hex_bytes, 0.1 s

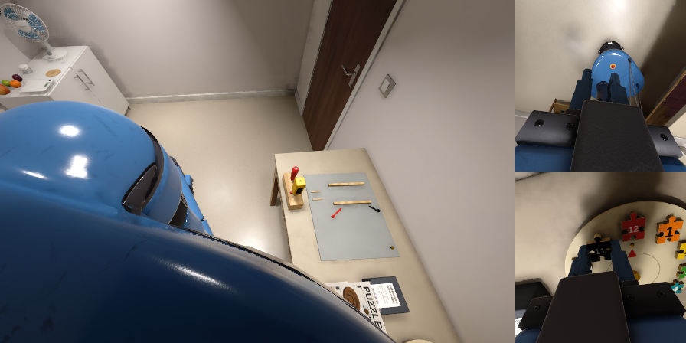R 684 880 -255, 0 100 0, 6 0 -100, 32. L -306 743 337, 0 100 0, 99 0 15, 26. Base. Camera 948, 0 85 52, 100 0 0

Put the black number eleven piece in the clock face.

8007F885E800800800C49800800800800800800B98800800800
